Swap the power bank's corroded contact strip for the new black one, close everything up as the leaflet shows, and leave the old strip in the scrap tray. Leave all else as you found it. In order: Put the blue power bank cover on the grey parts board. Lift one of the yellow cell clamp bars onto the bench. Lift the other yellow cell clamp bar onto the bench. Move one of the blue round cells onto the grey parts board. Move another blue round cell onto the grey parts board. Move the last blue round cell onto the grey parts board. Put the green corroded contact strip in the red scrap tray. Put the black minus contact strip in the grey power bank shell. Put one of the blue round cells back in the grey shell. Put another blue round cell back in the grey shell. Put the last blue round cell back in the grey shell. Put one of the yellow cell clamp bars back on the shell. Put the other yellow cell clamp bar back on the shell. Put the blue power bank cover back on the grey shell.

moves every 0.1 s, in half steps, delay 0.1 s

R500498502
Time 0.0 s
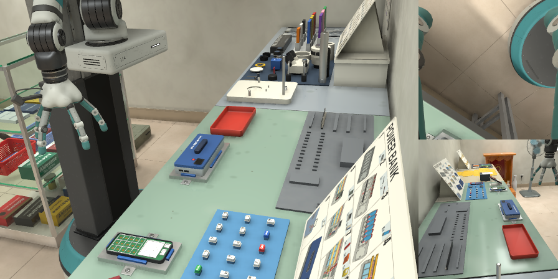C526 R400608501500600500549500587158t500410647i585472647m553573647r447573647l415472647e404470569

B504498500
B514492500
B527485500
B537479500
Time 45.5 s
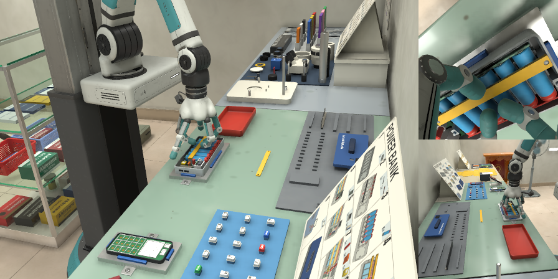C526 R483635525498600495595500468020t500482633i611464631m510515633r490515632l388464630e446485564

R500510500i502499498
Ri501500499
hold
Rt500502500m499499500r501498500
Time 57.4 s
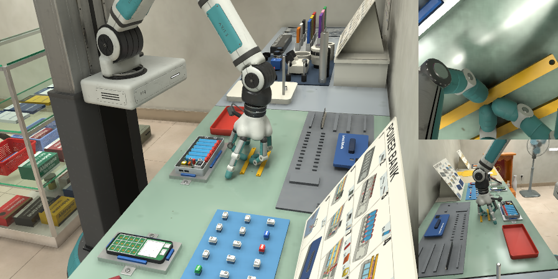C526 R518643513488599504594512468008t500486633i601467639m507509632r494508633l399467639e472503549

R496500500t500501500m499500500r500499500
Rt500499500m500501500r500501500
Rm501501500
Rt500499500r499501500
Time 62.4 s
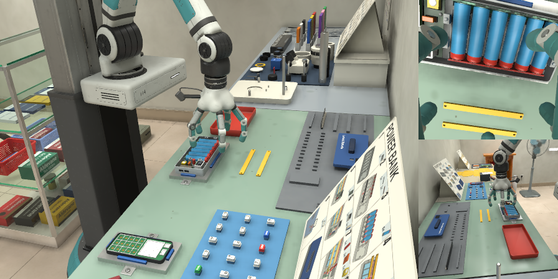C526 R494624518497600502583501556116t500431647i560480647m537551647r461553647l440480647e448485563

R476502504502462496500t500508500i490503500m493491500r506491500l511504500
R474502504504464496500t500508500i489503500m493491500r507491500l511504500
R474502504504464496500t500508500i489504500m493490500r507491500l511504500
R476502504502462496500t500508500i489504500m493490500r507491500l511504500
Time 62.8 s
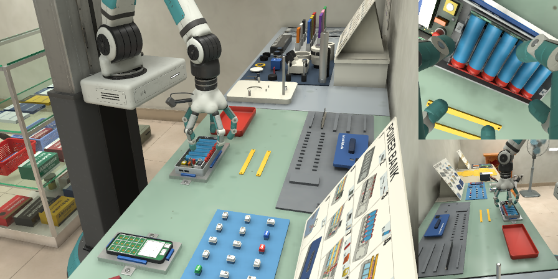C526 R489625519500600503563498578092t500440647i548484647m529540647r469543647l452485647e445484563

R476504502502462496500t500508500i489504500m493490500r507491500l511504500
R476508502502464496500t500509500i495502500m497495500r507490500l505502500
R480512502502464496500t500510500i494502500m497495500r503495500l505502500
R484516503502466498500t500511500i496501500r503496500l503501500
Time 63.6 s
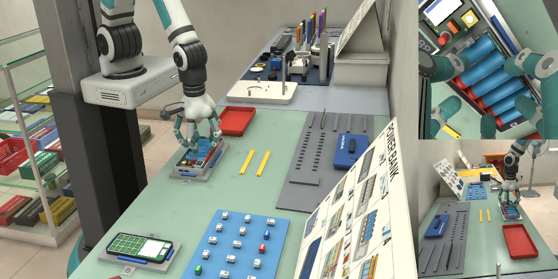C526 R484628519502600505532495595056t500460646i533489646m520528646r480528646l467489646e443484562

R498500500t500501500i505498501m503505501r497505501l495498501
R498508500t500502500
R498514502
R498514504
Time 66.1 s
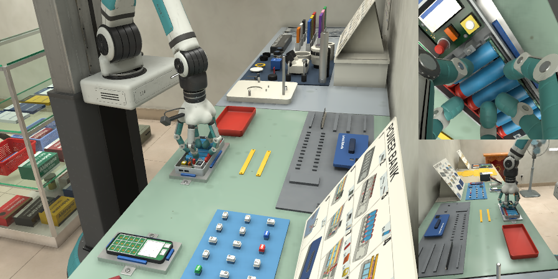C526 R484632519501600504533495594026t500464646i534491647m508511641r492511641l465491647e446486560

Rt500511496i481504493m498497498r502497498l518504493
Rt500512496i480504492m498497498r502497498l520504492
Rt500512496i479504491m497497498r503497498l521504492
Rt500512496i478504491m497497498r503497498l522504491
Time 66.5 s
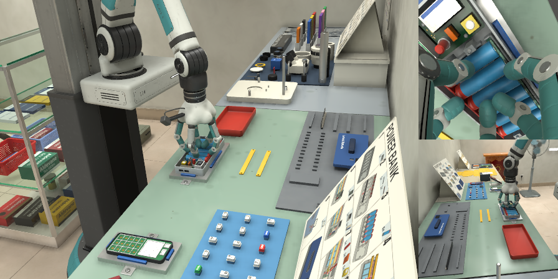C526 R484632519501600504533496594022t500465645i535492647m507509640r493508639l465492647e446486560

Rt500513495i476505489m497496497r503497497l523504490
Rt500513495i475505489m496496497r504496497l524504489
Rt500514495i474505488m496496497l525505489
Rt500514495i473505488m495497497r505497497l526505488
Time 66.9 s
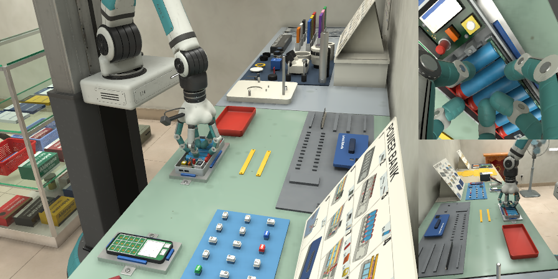C526 R484632519501600504533496594012t500473642i535493647m506505638r494505638l465492647e446486560

Rt500507497i472505487m495497496r505497497l528505487
Ri471506486m495497496r505497496l529505486
Rt500502499i470506485m494496496r506496496
Ri469506484m494496495l531506484
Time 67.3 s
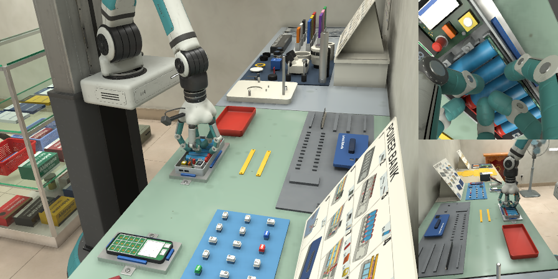C526 R484633519502600505532495594006t500480640i534493647m506503637r494503636l465493647e446486560

Rt500502499r506497496
Rm494498496
hold
Rm494499497
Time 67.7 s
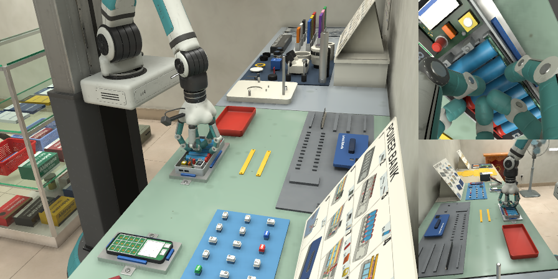C526 R484633519502600505532495594004t500482639i534494646m506501636r495500635l466494646e446486560

hold
Rr505499498l530504485
hold
hold
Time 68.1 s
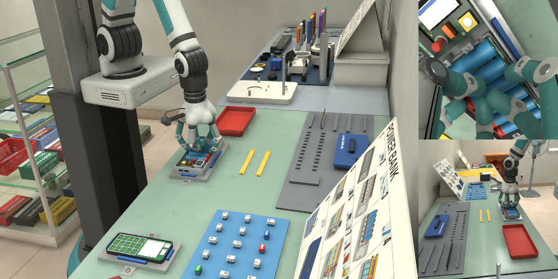C526 R484633519502600505532495594004t500482639i533495646m506501636r495500635l466494646e446486559

hold
Rt500505499i484504493m491494496r509495496l515504493
hold
Rt500487508i510496507m506515511r494516511l490497507
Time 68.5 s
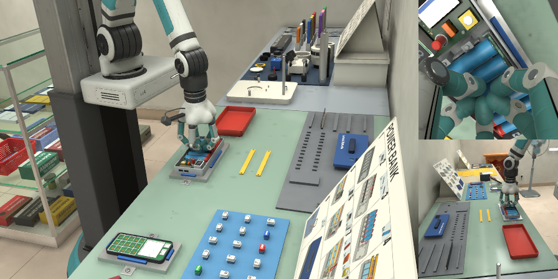C526 R484633520502600505532495594000t500485638i515496641m505501637r495499636l484495640e446486560

Rt500488509i507497506m504512510r496513511l493498507
Rt500494507i503498505m502509508r498510509l497499505
Rt500505502i496501502l504501502
Rt500510500i492502501m498498501r501499501l508502501
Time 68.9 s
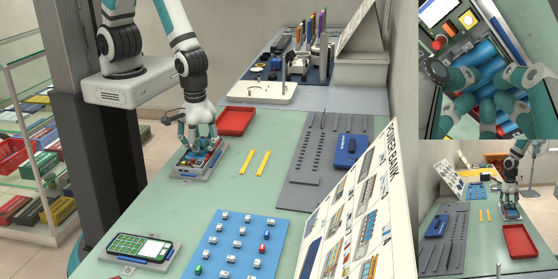C526 R484632520502600505532495594018t500475647i520494646m508511646r492510646l479494646e446486560

Rt500511500i495501500l504501500
Rt500501500i495502500m499499500l505502500
Rt500505497i494502497m496495497r504496497l506502497
Rt500506496i493503496m495493495r505494496l508502496
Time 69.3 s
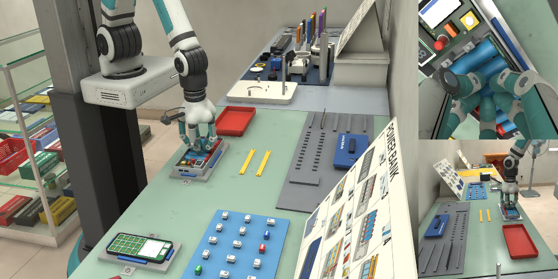C526 R484632519502600505533495594013t500482648i514495647m508511647r493509646l485495647e445486560

Ri494502496l506502496
Rt500505497
hold
hold
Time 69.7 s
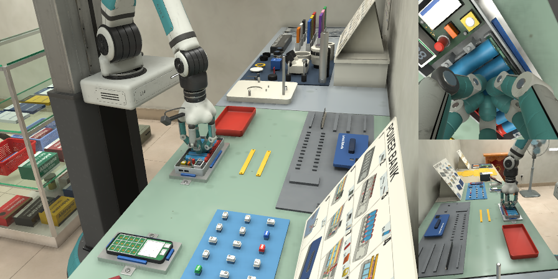C526 R484632519502600505532495594007t500483645i510495644m507508645r494507645l489495644e446486560

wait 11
R498502502
hold
R498502502
hold
hold
hold
hold
Rt500502499i499502499m497497498r502498498l501502499
R500500504502500502500t500494501i508499501m504506500r496507501l492499501
R500496504t500482502i521495502m512518502r487519502l480495502
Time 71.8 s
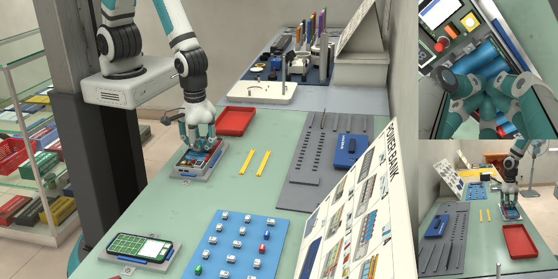C526 R484632519501600505533495594009t500483645i511495644m507509645r494508645l488495645e446486560

R500492502t500478501i526493502m516523501r483524502l475493502
hold
R498496500
Rt500497500
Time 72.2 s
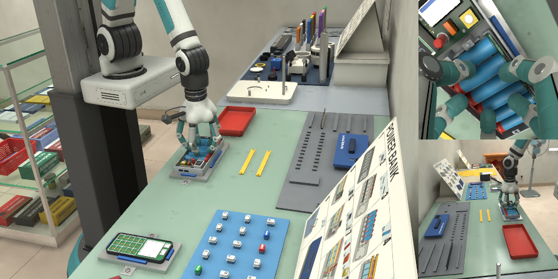C526 R484632520501600506533494594056t500462646i534489646m521529646r479529647l466489647e445486560

hold
hold
R500500500
R500504500
R498504500
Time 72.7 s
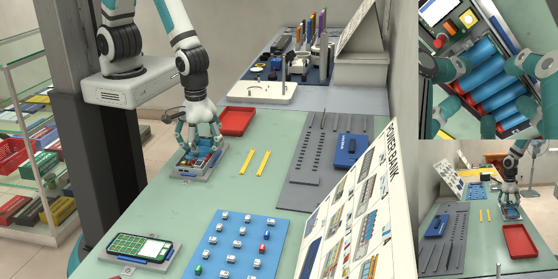C526 R484632520501600506533494594062t500461646i537488647m523531646r477532647l463488647e446486560

R498504500
R498506500
R498506500i498500500m499499500r501498500l501500500
R498506500t500499501i495501500m497496500r503495500l504501500
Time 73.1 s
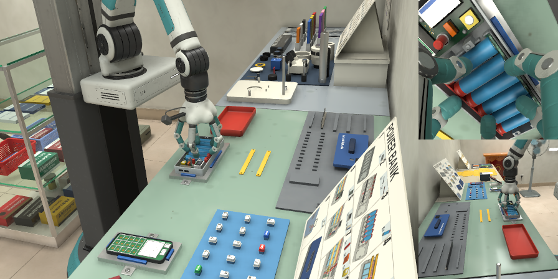C526 R484632519501600505533495594062t500461646i537488647m523531646r477532647l464488646e446486560

R498506500i492503500m495494500r505493500l507502500
R498506500i496501500m494492500r507491500l510503500
R498506498i500500499m493491500r508490499l499500500
R498506500t500499500m493491500r508490499
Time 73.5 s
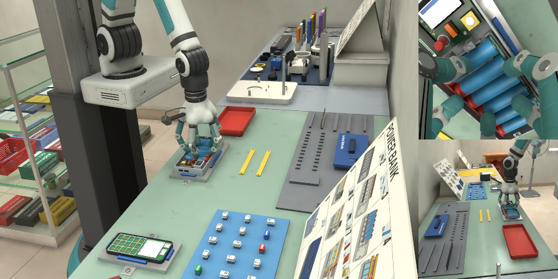C526 R484632519501600505533495594051t500461647i536489648m518525646r482525647l467490647e446486559

R498506502m493490500r507490500
Rt500501500i498499500r505493500l501499500
R498504502t500506499i491502498m497496497r503496497l508502498
Rt500514496i481506493m493490491r508489490l518506493
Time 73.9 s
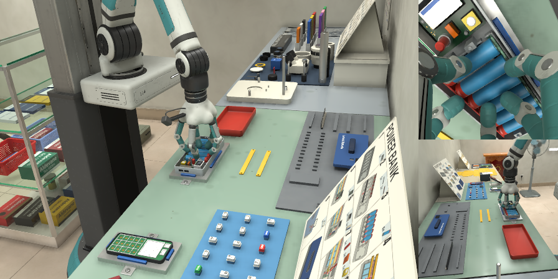C526 R484632519501600505533495594036t500460647i536489647m511515646r489516647l467489646e446486559

Rt500522491i471509486m488483484r513482483l528509486
Rt500522491i469508485m489484486r511484486l530508485
Rm492491492r507491492
Rt500514494i468505485m494497497r506498497
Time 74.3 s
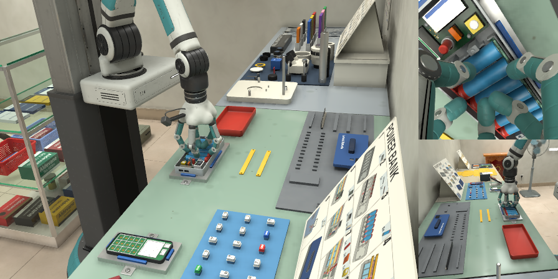C526 R484633518501600505533495594005t500480639i537492647m506500635r495500634l467493646e446486559

R499504508496500502500t500501500m494500498r506500499
R499504508485500507500
R499504510477500510500
R499504510473500510500l530505485
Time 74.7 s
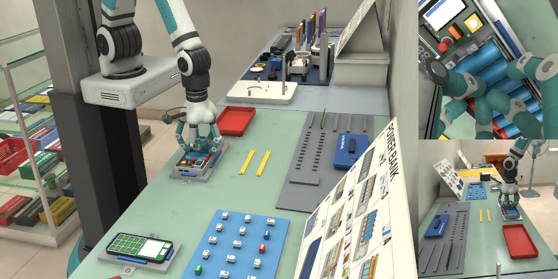C526 R484633519497600494533507594004t500482639i537493647m506500636r495500635l467493646e447485562

R499504510471498512500r506499497
R499504510469498513500
R501504508473500510500
R500502504485500507500
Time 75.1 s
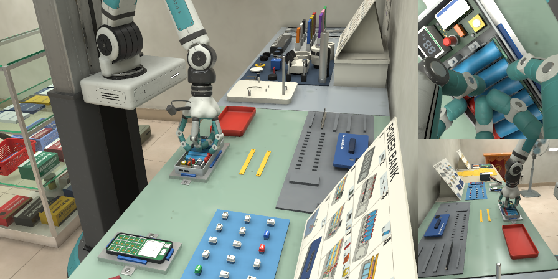C526 R485633520490595472531530590004t500481639i537494647m506501636r495500635l467493646e450485567

R498502502
hold
hold
hold
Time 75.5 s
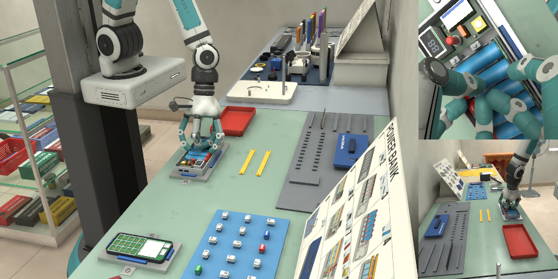C526 R485633520489595469530533590004t500481639i537494647m506501636r495500635l467494646e450485567

hold
R496504504486500505500
R498504504473500510500
R499504506469500513500
R498504504473500510500
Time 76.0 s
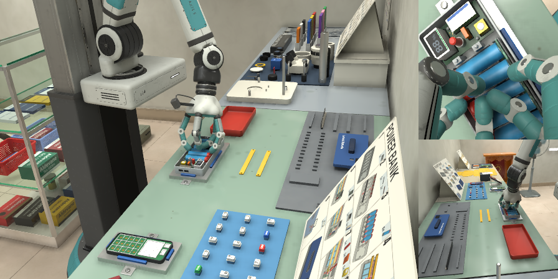C526 R485633520483586452527551582004t500481639i536495647m506501636r495500635l467494646e456487569

R498502502477500508500
R498500502477500508500
R498500502479500508500
R500498502483500507500
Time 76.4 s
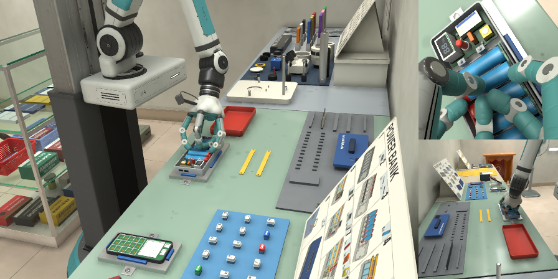C526 R485634520479577440524563574004t500481639i536496646m506500636r495500635l467495646e463490570

R498496502483500507500
R498496502482500506500
R500496502
hold
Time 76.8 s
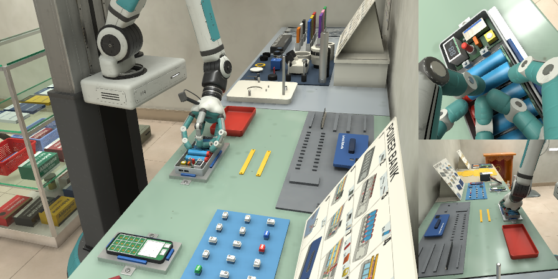C526 R485633520476570432522572566004t500481639i536497646m506500636r495500635l467496646e469493572

hold
hold
hold
hold
R498496500501500508500t500499500i470501486m494500498r505500498l530502485
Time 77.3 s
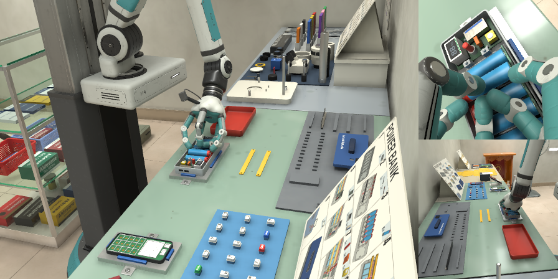C526 R485633520476570432522572566004t500481639i536497646m506500636r495500635l467496646e469493572

R498494498501500516500t500498501i472501487m495501499r504502499l528501487
R500492498502500518500t500498501i473500488m495502499r504502500l527501487
R504490500505500516500t500498501i474500488m496502499r504503500l526501488
R502488498511502513500t500498501i474500489m496502500r504502500
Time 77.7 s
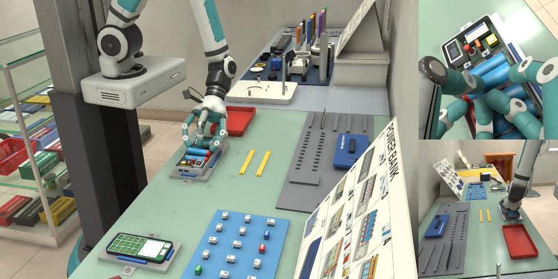C526 R485631520468568434513572568006t500479640i536497646m506502637r494502637l467496646e470494572

R500484496517502509500i475500489l525501489
R498480494522502494500m496501499r503501499
R496478494525504482500
R496484496517504487500i475500490
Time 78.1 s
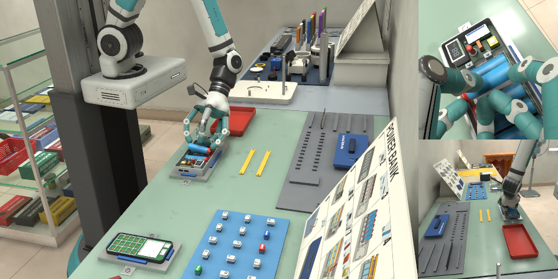C526 R485628520467576444514563577008t500478641i536496646m506504638r494503637l467495646e461489571

R498492498506502496500l524501490
Rt500499501i476500490
Rr503500499
R498500500t500499500l524501489
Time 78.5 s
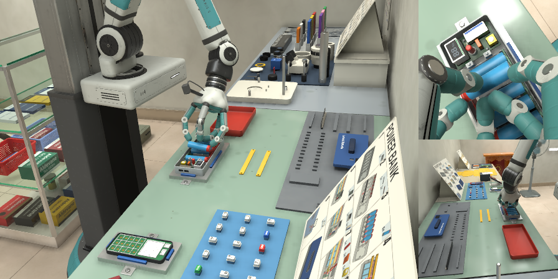C526 R485627520470580448518558580008t500478641i536496646m506504638r494503637l466495647e459488571

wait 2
Rm497500499
hold
R502496498t500498501i479499492m499503501r502503501l521500491
R520490496506500496500t500492504i488497496m503509505r497509505l513498496
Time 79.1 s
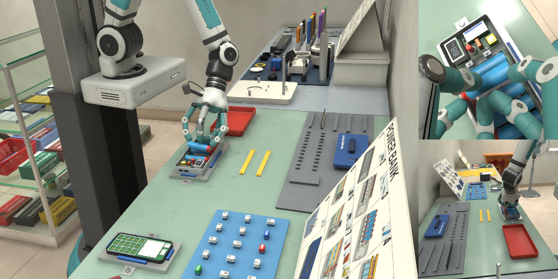C526 R486627520470580448518558579009t500477641i536496647m506504638r494504638l466495647e459488571

R542486494513502493500t500493503i487497495m502508504r498508504l513498495
R565490488517502491500m501505502
R581496483519502488500t500499500r500501500l513500495
R589496480521502486500i486500496
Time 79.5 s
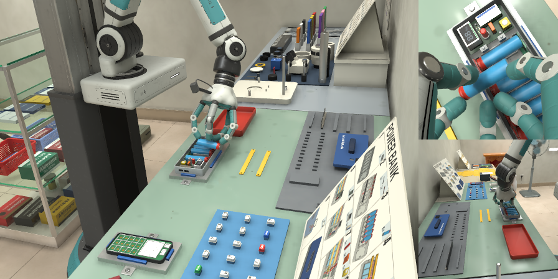C526 R497625518474586457521549585022t500470644i536492646m508511642r492511641l466492647e460489569

R588494478521502486500
R591494480521502486500
R593496482523502486500
R593498482523502486500
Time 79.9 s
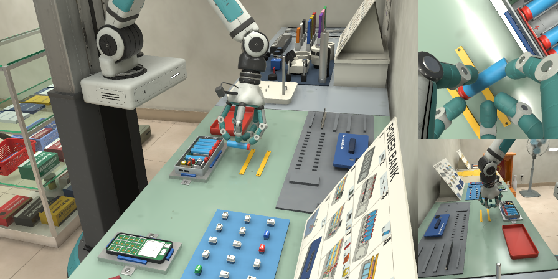C526 R521625514483595475528529592022t500470644i536491647m508511641r492511641l466492647e467494563

R591500480521502486500
R589500480521502484500
R589500482521502484500
R585498485521502486500
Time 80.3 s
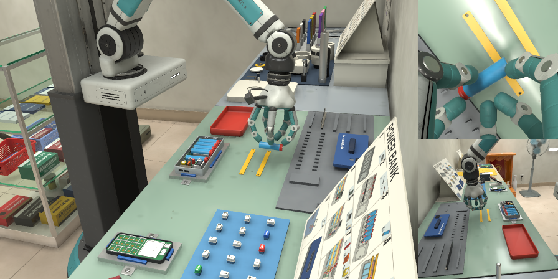C526 R542626511492599491531511594022t500470644i536491647m508511641r492511641l466492647e475502556

R579500487519502488500
R565508490517502489500
R550518496515502489500
R528524498511502491500
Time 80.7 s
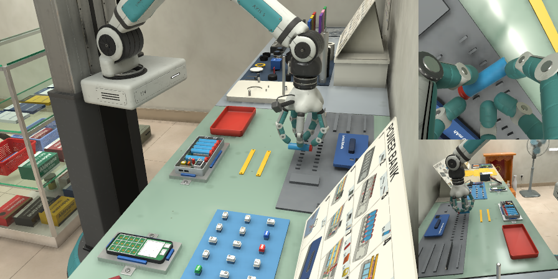C526 R558628509500600505533495594022t500470644i536491647m508511641r492511641l466492647e483512551

R510526497507502493500
R502516498
hold
hold
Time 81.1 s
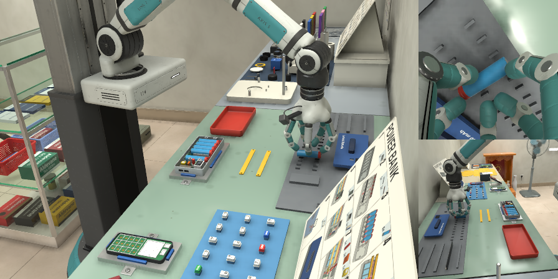C526 R560632509503600508533491594022t500470644i536491647m508511641r492511641l466492647e484515549

hold
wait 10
R496504498
R496508496
R498510498
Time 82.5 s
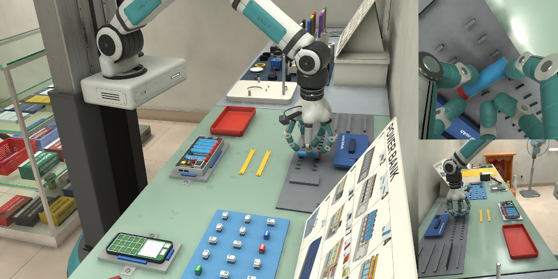C526 R560633509503600508533491594022t500470644i536491647m508511641r492511641l466492647e484515548

R498508500
R498506500
R496502500
R496500500t500498501i490500497m503505502r496505502l510500497
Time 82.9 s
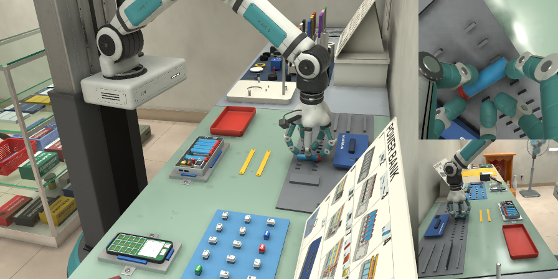C526 R560634509503600508533491594022t500470644i536491647m508511641r492511641l466492647e485516548

Rt500495502i496498499m509513504r490513505l503498499
R498500502t500492503i500497500m513518505r486519505l498496500
Rm512515504l498496500
R498500500i501498500l498497500
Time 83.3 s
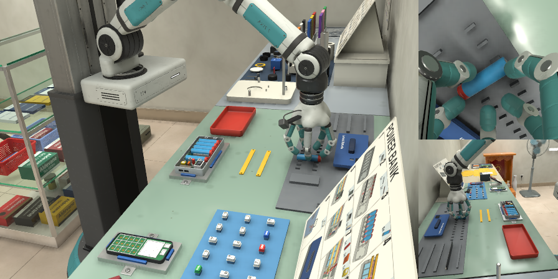C526 R560635509503600508533491594047t500464646i536489647m517524645r482524646l466490647e485516548

Ri501498500
Rm501502500l499500500
Rt500499500i502498500m501502500r499502500l499500500
Rt500496500i505497500m502504500r497504500l496499500
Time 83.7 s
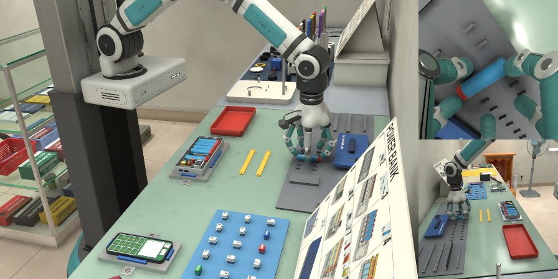C526 R559635509503600508533491594060t500462647i537488647m523531647r477531646l464488647e485516548

hold
Ri503499500
Ri501501500m501501500
hold
Ri499501500
R498490500
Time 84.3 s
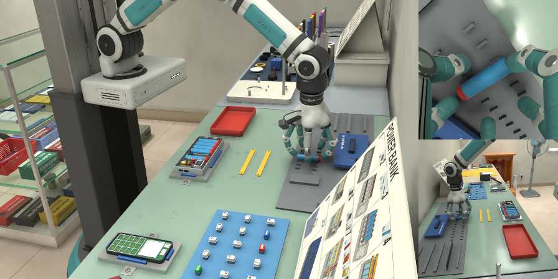C526 R559635509503600508533491594068t500458647i541487647m525534647r475534646l460487647e485516548

R496484500
hold
hold
hold
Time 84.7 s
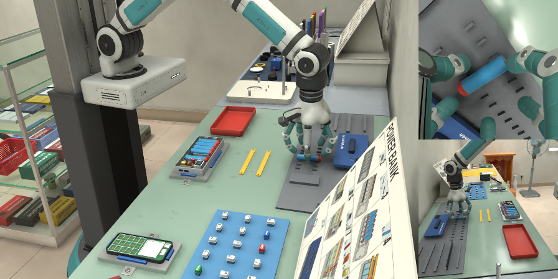C526 R559633509503600508533491594068t500458647i540487647m525534647r475534646l460487647e484515549

hold
R498486498t500502500i498501500m499498500r501499500l502501500
R494474499
R478464500498504500500t500507498i492503498m495493498r505494498l508503498
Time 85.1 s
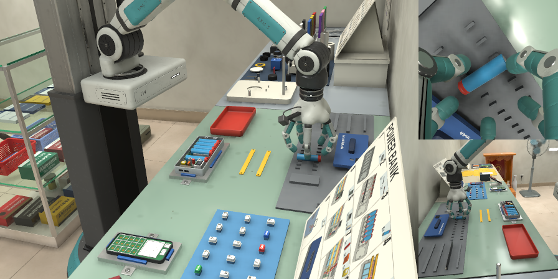C526 R558630509503600508534492594065t500460647i538488647m524532647r476533646l462488647e483513549

R456464502496508500500t500501500i499500500m499499500r500499500l501500500
R434478502494514501500t500502500i498500500m498498500r501499500l502501500
R414494501492520503500t500498501i502499501m501502501r499501501l498499501
R406500500490522503500
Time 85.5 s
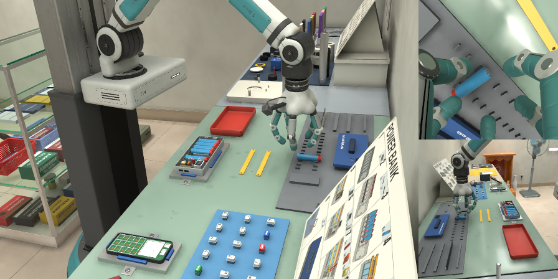C526 R543626509503600502545497589061t500462647i536488646m522531647r477532646l464488647e474503552

R404498500490522503500
R404498500490522503500
R404498500490522503500
R400498498490522503500
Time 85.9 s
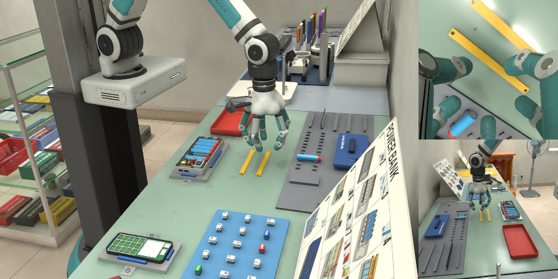C526 R524626509502600495558503581062t500461647i537488647m523531647r477532646l463488647e463494556

R397498497490520503500
R397496497490520505500
R398496501490522505500
R404496504490522503500
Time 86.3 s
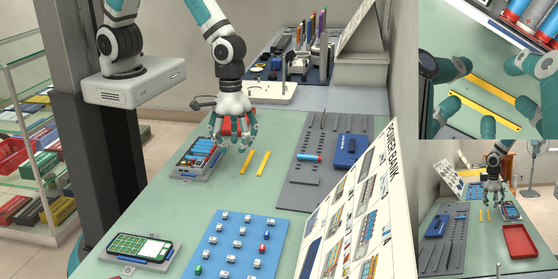C526 R499626508498599487572511568062t500461647i537488647m523531647r477532646l463488647e452487561

R412496503492520503500
R424498502492516503500
R438502503492514503500
R454506504494512502500
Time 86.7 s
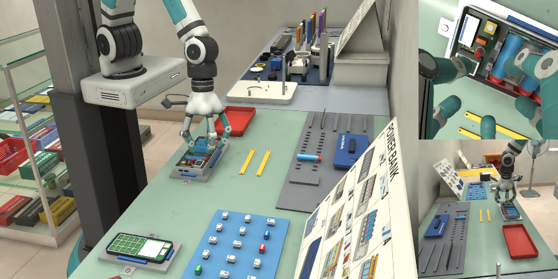C526 R483626508495598482580515558062t500461647i537488647m523531647r477532646l463488647e444484565

R470512503496508502500
R484508501
R494502501
hold
